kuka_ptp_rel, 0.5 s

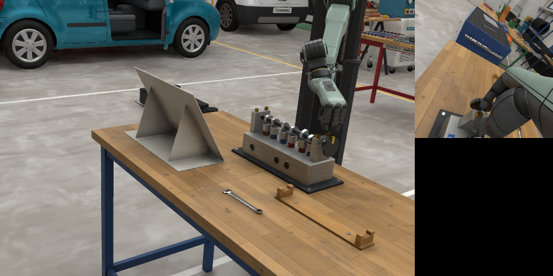R joints 7 39 83 22 -92 -33, 763 5 1047, 0 -1 -100, 84 54 -1, 9, tips 19 36 149, 21 76 150, 8 52 89, -14 48 79. Torso joints 703. Base. Camera 2314 -58 1549, -92 -20 -35, -23 97 7

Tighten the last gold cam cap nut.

PTP_REL {A1 2.25, A2 9.45, A3 -19.10, A4 12.71, A5 -7.38, A6 -31.20}
GRIP(9.1)
